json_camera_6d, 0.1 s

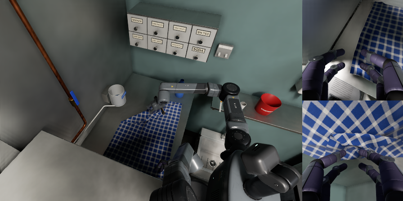R 24 64 1265, -22 31 92, -86 39 -34, 34, tips 22 -27 176, 22 26 176, -22 27 176, -22 -26 176. L 53 457 943, -62 52 58, -3 -76 65, 44, tips 22 32 176, 22 -31 176, -22 -32 176, -22 32 176. Camera 1078, 1 -64 -77
{"right": {"position": [0.024, 0.064, 1.265], "rotation": [0.465, 0.867, -0.180, -0.857, 0.390, -0.337], "gripper": 0.034, "thumb": [0.022, -0.027, 0.176], "index": [0.022, 0.026, 0.176], "middle": [-0.022, 0.027, 0.176], "ring": [-0.022, -0.026, 0.176]}, "left": {"position": [0.053, 0.457, 0.943], "rotation": [-0.782, -0.389, -0.486, -0.026, -0.759, 0.650], "gripper": 0.044, "thumb": [0.022, 0.032, 0.176], "index": [0.022, -0.031, 0.176], "middle": [-0.022, -0.032, 0.176], "ring": [-0.022, 0.032, 0.176]}}

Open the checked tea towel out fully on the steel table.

{"right": {"position": [0.024, 0.074, 1.275], "rotation": [0.466, 0.866, -0.180, -0.856, 0.391, -0.338], "gripper": 0.034, "thumb": [0.022, -0.026, 0.175], "index": [0.022, 0.026, 0.175], "middle": [-0.022, 0.026, 0.176], "ring": [-0.022, -0.026, 0.175]}, "left": {"position": [0.053, 0.457, 0.943], "rotation": [-0.782, -0.389, -0.486, -0.026, -0.759, 0.650], "gripper": 0.044, "thumb": [0.022, 0.032, 0.176], "index": [0.022, -0.032, 0.176], "middle": [-0.022, -0.032, 0.176], "ring": [-0.022, 0.032, 0.176]}}
